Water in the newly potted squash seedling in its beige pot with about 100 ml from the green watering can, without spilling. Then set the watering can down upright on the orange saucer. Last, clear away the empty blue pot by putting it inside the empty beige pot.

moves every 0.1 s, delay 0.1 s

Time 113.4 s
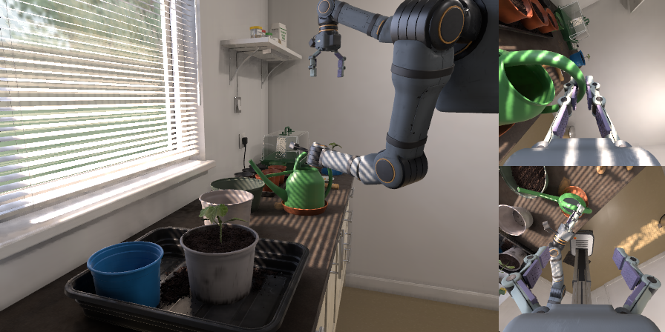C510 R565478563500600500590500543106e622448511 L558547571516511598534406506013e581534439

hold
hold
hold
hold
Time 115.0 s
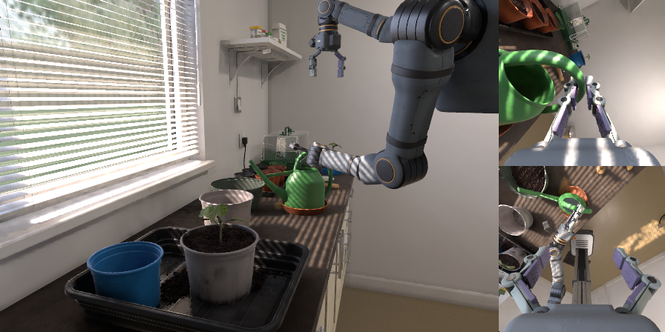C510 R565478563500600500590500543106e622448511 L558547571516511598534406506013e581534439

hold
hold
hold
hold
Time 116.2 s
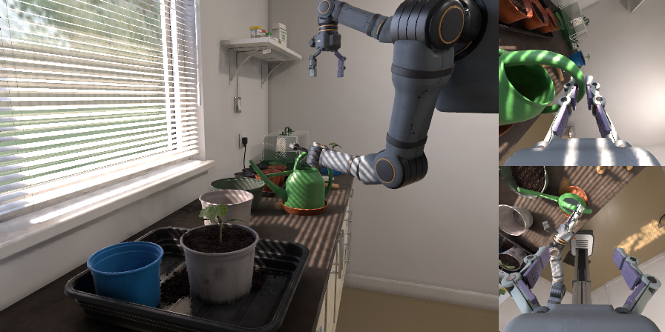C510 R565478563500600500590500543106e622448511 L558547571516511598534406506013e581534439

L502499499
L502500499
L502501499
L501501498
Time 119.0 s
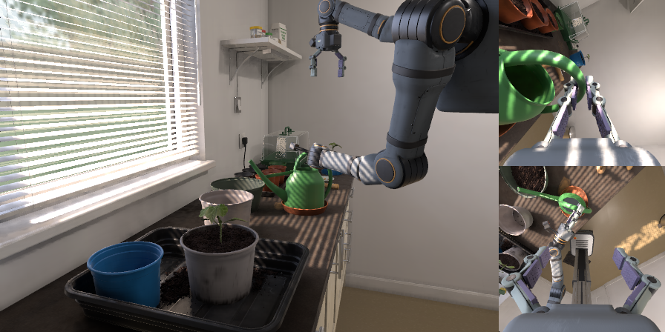C510 R565478563500600500590500543106e622448511 L558547570515511598534406505013e581534440

hold
hold
hold
hold
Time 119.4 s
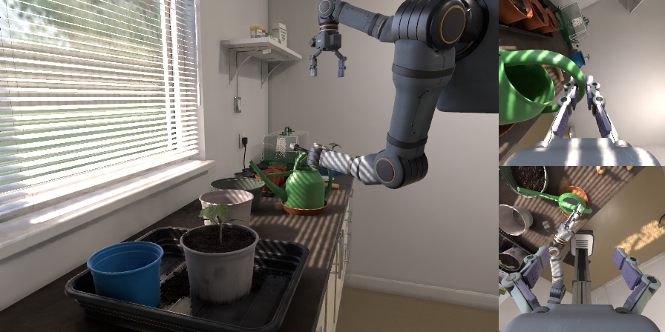C510 R565478563500600500590500543106e622448511 L558547570515511598534406505013e581534440

hold
L501502499500500499529
L501501499
L502500500
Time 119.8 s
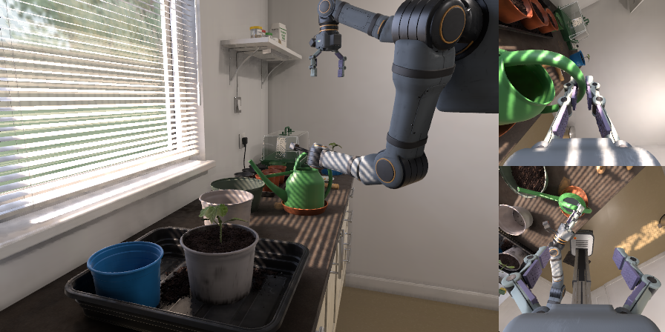C510 R565478563500600500590500543106e622448511 L558548570515511598534406505015e581534439

L501498500
L501496500
hold
hold
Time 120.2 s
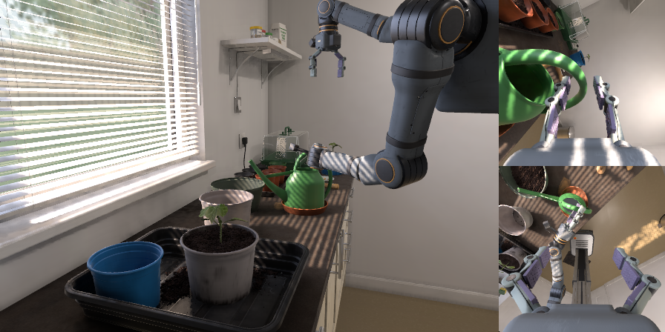C510 R565478563500600500590500543106e622448511 L558548571516511598533406505042e581534440

hold
hold
hold
hold
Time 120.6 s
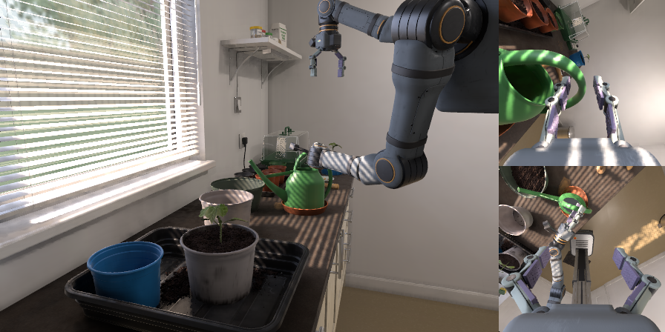C510 R565478563500600500590500543106e622448511 L558547571516511598533406505042e581534440

hold
hold
hold
hold
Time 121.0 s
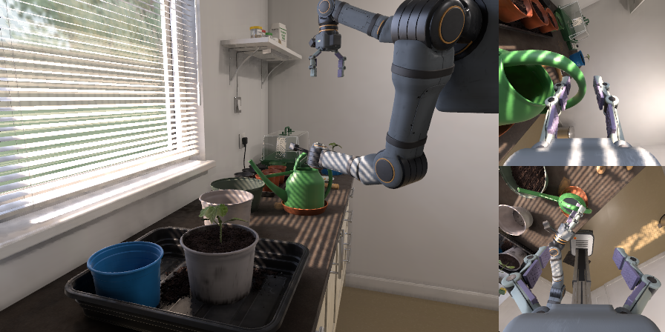C510 R565478563500600500590500543106e622448511 L558547571516511598533406505042e581534440

hold
hold
hold
hold
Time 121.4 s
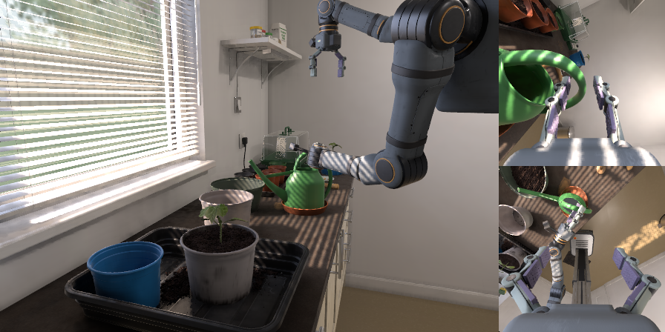C510 R565478563500600500590500543106e622448511 L558547571516511598533406505042e581534440

hold
hold
hold
hold
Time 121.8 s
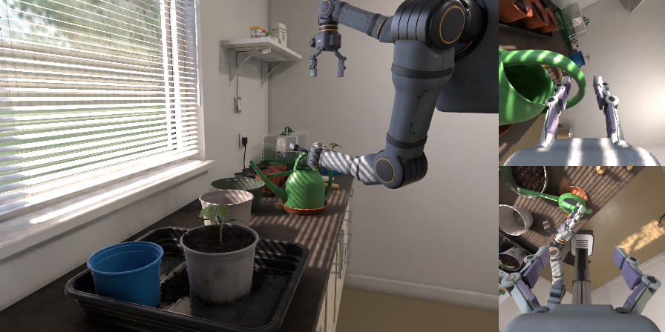C510 R565478563500600500590500543106e622448511 L558547571516511598533406505042e581534440

hold
hold
hold
hold
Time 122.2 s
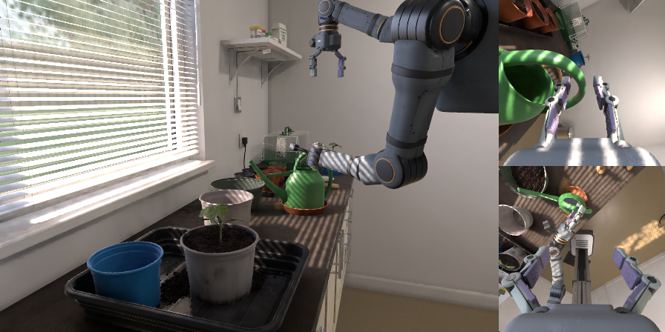C510 R565478563500600500590500543106e622448511 L558547571516511598533406505042e581534440

hold
hold
hold
hold
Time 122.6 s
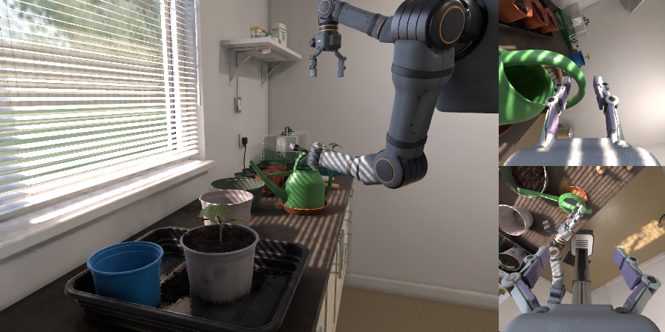C510 R565478563500600500590500543106e622448511 L558547571516511598533406505042e581534440

hold
hold
hold
hold
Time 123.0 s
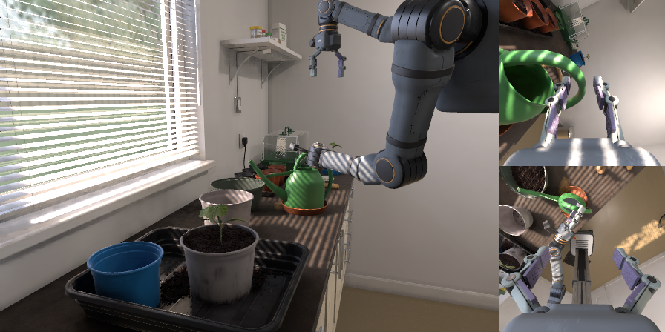C510 R565478563500600500590500543106e622448511 L558547571516511598533406505042e581534440

hold
hold
hold
hold
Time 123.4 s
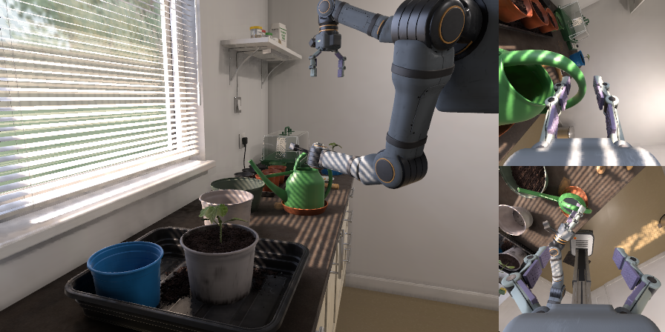C510 R565478563500600500590500543106e622448511 L558547571516511598533406505042e581534440

hold
hold
hold
hold
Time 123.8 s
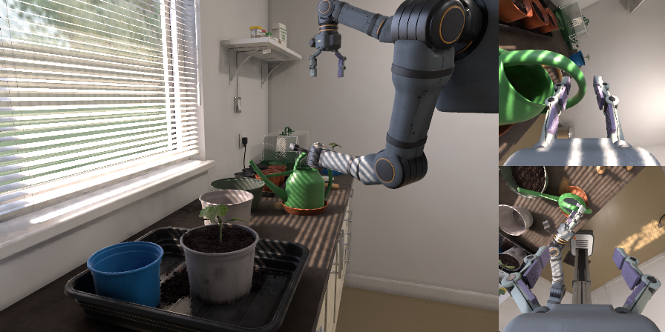C510 R565478563500600500590500543106e622448511 L558547571516511598533406505042e581534440

hold
hold
hold
hold
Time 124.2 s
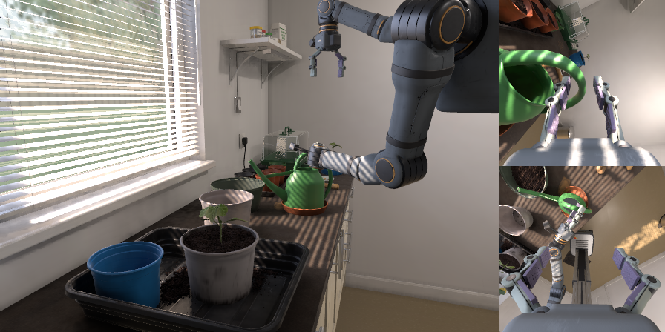C510 R565478563500600500590500543106e622448511 L558547571516511598533406505042e581534440

hold
hold
hold
hold
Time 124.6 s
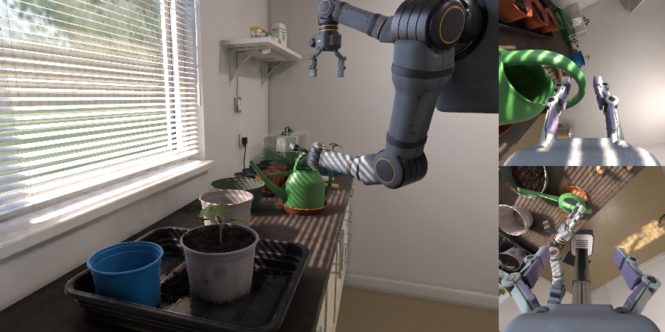C510 R565478563500600500590500543106e622448511 L558547571516511598533406505042e581534440

hold
hold
hold
hold
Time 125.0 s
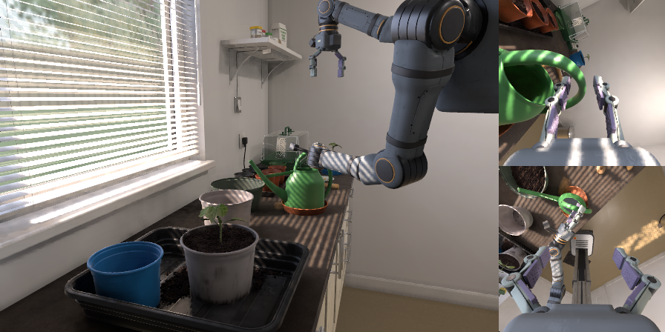C510 R565478563500600500590500543106e622448511 L558547571516511598533406505042e581534440

hold
hold
hold
hold
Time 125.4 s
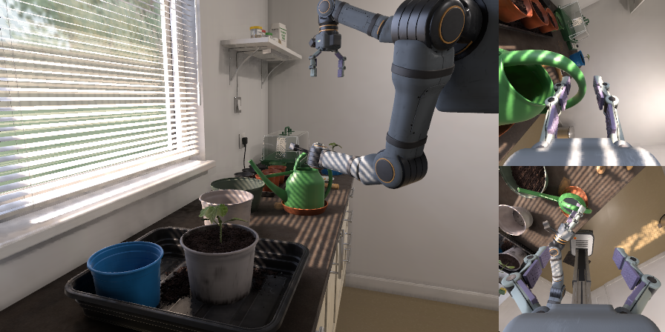C510 R565478563500600500590500543106e622448511 L558547571516511598533406505042e581534440

hold
hold
hold
hold
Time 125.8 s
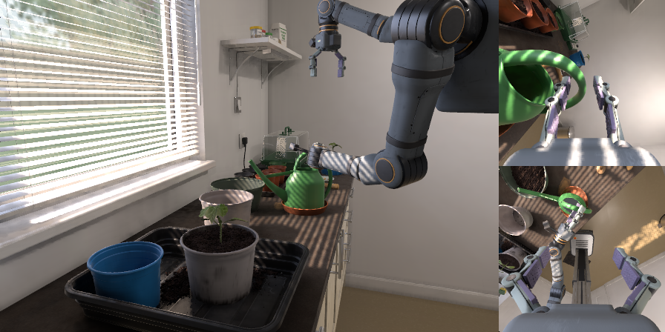C510 R565478563500600500590500543106e622448511 L558547571516511598533406505042e581534440

hold
hold
hold
hold
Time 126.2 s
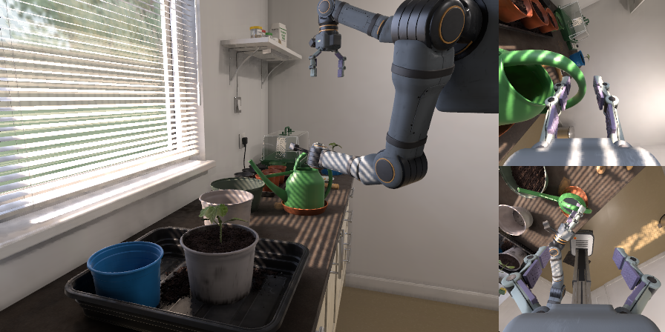C510 R565478563500600500590500543106e622448511 L558547571516511598533406505042e581534440

hold
hold
hold
hold
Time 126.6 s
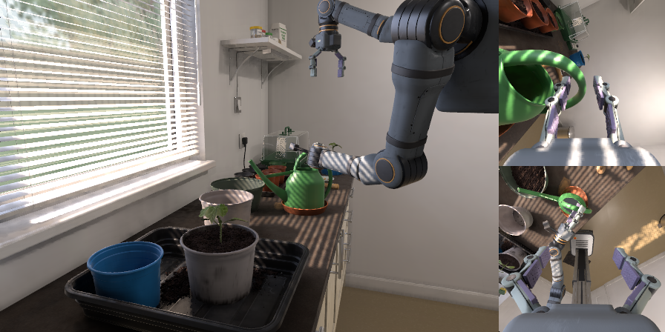C510 R565478563500600500590500543106e622448511 L558547571516511598533406505042e581534440

hold
hold
hold
hold
